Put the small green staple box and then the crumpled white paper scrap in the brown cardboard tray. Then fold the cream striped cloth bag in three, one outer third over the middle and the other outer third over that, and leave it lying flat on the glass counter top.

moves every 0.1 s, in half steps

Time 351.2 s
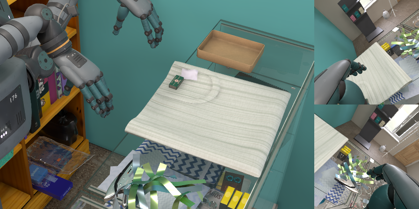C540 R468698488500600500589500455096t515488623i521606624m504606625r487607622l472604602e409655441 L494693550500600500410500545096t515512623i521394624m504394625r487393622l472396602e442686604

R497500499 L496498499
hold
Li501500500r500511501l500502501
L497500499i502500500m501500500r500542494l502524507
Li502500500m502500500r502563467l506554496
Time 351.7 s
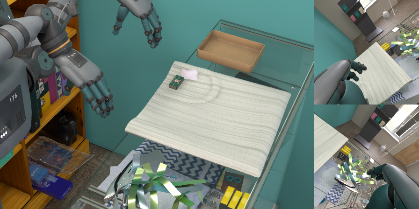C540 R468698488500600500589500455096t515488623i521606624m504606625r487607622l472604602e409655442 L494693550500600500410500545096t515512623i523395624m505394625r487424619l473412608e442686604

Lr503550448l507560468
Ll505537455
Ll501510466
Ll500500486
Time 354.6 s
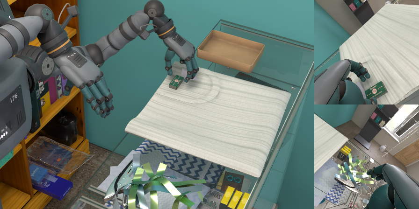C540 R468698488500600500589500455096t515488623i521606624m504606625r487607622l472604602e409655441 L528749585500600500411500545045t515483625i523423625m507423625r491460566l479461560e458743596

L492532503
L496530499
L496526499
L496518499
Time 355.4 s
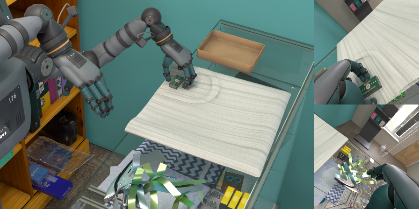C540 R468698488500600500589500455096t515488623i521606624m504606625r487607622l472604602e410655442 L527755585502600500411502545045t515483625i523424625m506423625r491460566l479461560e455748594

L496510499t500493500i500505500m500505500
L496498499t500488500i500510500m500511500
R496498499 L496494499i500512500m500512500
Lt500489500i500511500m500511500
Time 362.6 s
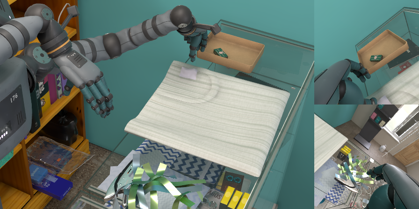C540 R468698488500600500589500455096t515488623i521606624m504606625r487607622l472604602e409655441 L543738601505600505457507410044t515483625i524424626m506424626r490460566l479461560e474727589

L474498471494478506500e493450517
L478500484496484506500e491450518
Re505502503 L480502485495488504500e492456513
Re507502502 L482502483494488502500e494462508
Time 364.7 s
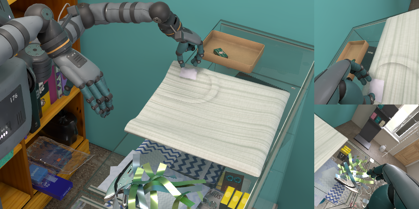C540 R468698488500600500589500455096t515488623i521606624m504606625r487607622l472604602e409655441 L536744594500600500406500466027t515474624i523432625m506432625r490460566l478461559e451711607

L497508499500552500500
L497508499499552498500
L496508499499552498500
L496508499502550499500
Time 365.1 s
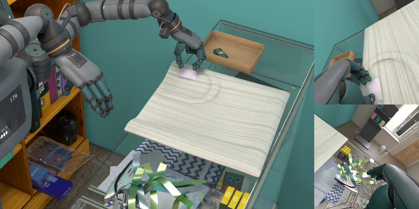C540 R468698488500600500589500455096t515488623i521606624m504606625r487607622l472604602e409655441 L536746594500600500400500505027t515474624i524432625m506432625r490460566l478461559e447711608

L497510499502546499500
L497522497500528500500
L496532499
L496536499
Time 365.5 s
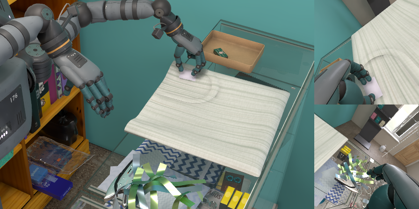C540 R468698488500600500589500455096t515488623i521606624m504606625r487607622l472604602e409655441 L536751594500600500404500527027t515474624i524432625m506432625r490460566l478461559e448711608

L496532499
L496518499e503506501
Le502506499
hold
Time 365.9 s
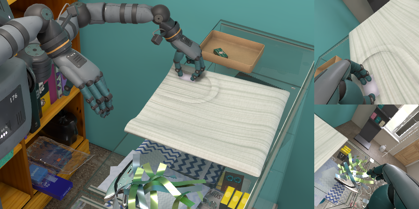C540 R468698488500600500589500455096t515488623i521606624m504606625r487607622l472604602e409655441 L536755594500600500404500527027t515474624i524432625m506432625r490460566l478461559e447712608

Lm501500500
Lt501498500i500502500m501502500
Lt500495500i500504500m500505500
Lt500496500
Lt500495500i500505500m500505500
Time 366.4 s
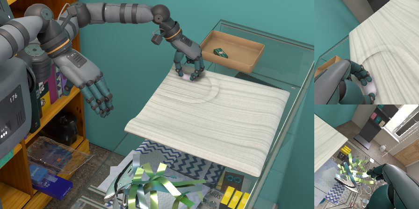C540 R468698488500600500589500455096t515488623i521606624m504606625r487607622l472604602e410655441 L536755594500600500404500527024t515473624i524434625m506435625r490460566l478461559e447712608

Lt500495500i500505500m500505500
Li500505500m500505500
Lt500494500i500505500m500506500
L497504499t500493499i500505500m500507499
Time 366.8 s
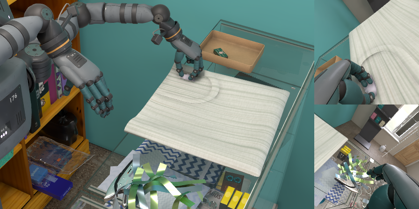C540 R468698488500600500589500455096t515488623i521606624m504606625r487607622l472604602e410655441 L536755594500600500404500527016t515471625i524440625m506438626r490460566l478461559e447712608

Lt500492499i500505500m500502499
Lt500493499i500506500
Lt501494500i500506500
Lt501494500i500507499
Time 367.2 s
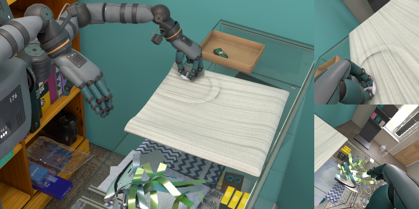C540 R468698488500600500589500455096t515488623i521606624m504606625r487607622l472604602e410655441 L536755594501600500404501527007t514465625i524445626m507441625r490460566l478461559e447712608

Lt501493499i499502499
L495504497t501492499
Lt501493498i499505499m500501500
Lt502490497i499508498m500503499r500500498l501500498
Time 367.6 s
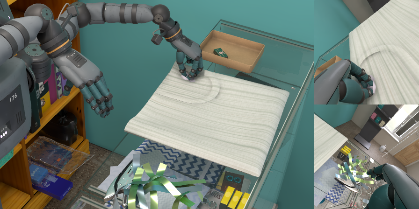C540 R468698488500600500589500455096t515488623i521606624m504606625r487607622l472604602e410655441 L536755594501600500404501527003t514461625i524445626m506441625r490460566l478461559e447712608

Lt502488496i498510497m500505498r500500497
Ll501500497
L496500499r500500497
L496486499r500500497l501500498
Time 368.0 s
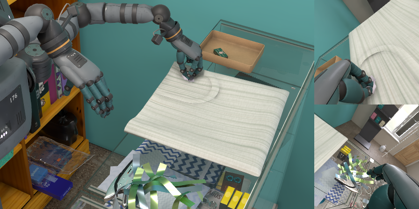C540 R468698488500600500589500455096t515488623i521606624m504606625r487607622l472604602e410655441 L536755594501600500404501527000t515459624i524448626m507444624r490460563l479461557e447712608

L495466497r500500497l500500498
L497450497r500500497l500500498
L497444499l500500498
L497450499m499502499r500499497l500499498
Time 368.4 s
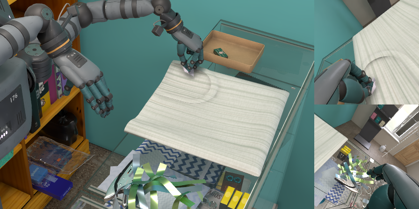C540 R468698488500600500589500455096t515488623i521606624m504606625r487607622l472604602e409655441 L536746594500600500404500527000t515458624i524449626m507444624r491460559l479461554e449712608

L497462499l500499498
L497478499
Lr499499499l500499499
hold
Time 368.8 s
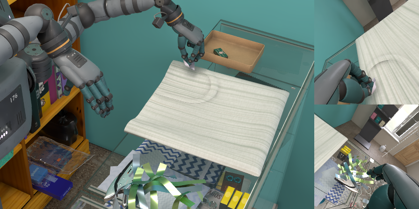C540 R468698488500600500589500455096t515488623i521606624m504606625r487607622l472604602e409655441 L536740594500600500404500527000t515458624i524449626m506445624r490459557l478459552e450712607

Lr499499499l500499499
L498498501r500498499
L515490512500492494500
L537484523502482487500
L559486537502472480500
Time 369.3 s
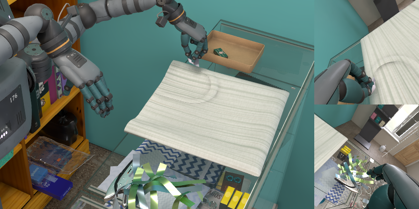C540 R468698488500600500589500455096t515488623i521606624m504606625r487607622l472604602e409655441 L539739596503600500403503522000t515458624i524449626m506445624r490457556l478459551e452712606

L575490547503464476500
L583494553503458472500
L586498556505456469500
L586500556505456471500
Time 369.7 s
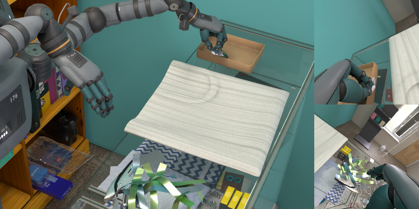C540 R468698488500600500589500455096t515488623i521606624m504606625r487607622l472604602e409655441 L560738608523597506403524491000t514458624i524449626m506445623r490457556l478459551e460713602

L585500554505458471500
L574508545506462473500
L556520536505468477500
L533534523503480484500e535510467
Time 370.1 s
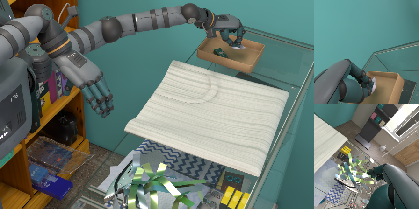C540 R468698488500600500589500455096t515488623i521606624m504606625r487607622l472604602e409655441 L577740619537591517416541465000t514458624i524449626m506445623r490457556l478459551e473715592

L514544510e520510479
L502546506
L498542501
L495524497
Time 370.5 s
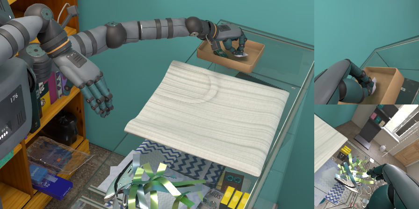C540 R468698488500600500589500455096t515488623i521606624m504606625r487607622l472604602e409655441 L580750621539590519418544463000t514458624i524449626m506445623r490457556l478459551e475718589

L494506496
hold
hold
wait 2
L492498496
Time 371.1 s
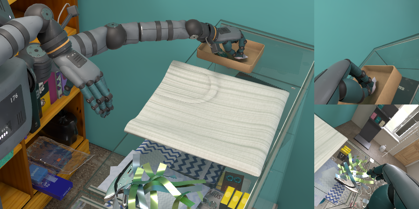C540 R468698488500600500589500455096t515488623i521606624m504606625r487607622l472604602e409655441 L580751621539590519418544463000t514458624i524449626m506445623r490457556l478459551e475718589

hold
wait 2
Lm500501500
Lt501498498i499501499m500497500r500501502l500501501
Lt501510500i500487501m501490501r500501504l501502506
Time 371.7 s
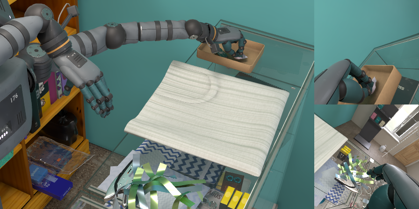C540 R468698488500600500589500455096t515488623i521606624m504606625r487607622l472604602e409655441 L580751621539590519418544463000t514458624i524449626m506445624r490457556l478459551e474718590

Lt501519501i500482500m501485502r500503507l501502505
Lt501519501i500482500m500487502r500502507
Lr500501505l500500502
Lt500504500m500498500r500500502l500500502
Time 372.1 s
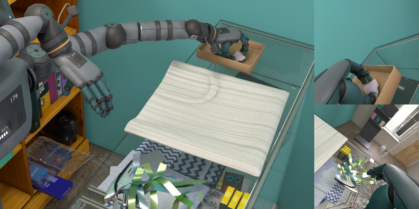C540 R468698488500600500589500455096t515488623i521606624m504606625r487607622l472604602e409655441 L580751621539590519418544463033t515477624i524430626m506429626r490460564l479461556e474718590

Lr500500502
Ll500500502
hold
hold
hold
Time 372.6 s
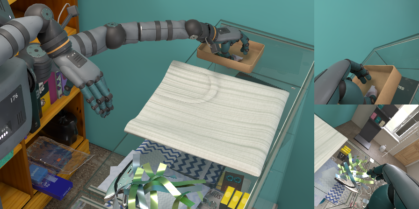C540 R468698488500600500589500455096t515488623i521606624m504606625r487607622l472604602e409655441 L580751621539590519418544463034t515478625i524428626m506429625r490460566l478461559e474718590

L495476497t500505500i500496500m500495500
L494454496498498501500t500508500i500492500m500492500
L492438488496494501500
L488434477493490504500
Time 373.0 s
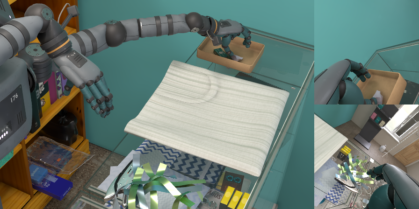C540 R468698488500600500589500455096t515488623i521606624m504606625r487607622l472604602e409655441 L580745620539590519418543462045t515483625i524423626m506423625r490460566l478461559e475715590

L484448459480478511500
L482468439470466516500
L478486427466460518500
L475500424468460517500
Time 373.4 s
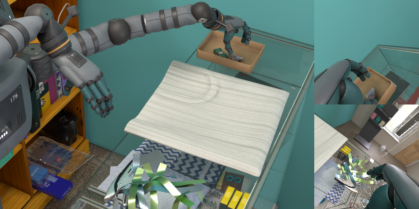C540 R468698488500600500589500455096t515488623i521606624m504606625r487607622l472604602e409655441 L576736608525596507427524436050t515485625i524421626m506421625r490460566l478461559e479710584

L473512425470462516500
L473520431472466516500
L477522444477474512500
L484518459484482509500
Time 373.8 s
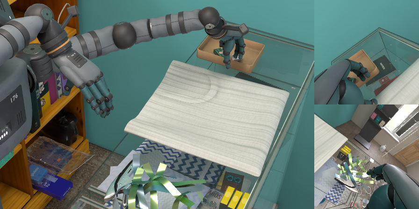C540 R468698488500600500589500455096t515488623i521606624m504606625r487607622l472604602e409655441 L571739592515599492444501417050t515485625i524421626m506421625r490460566l478461559e483709577

L488508477491490505500
hold
hold
L496500499
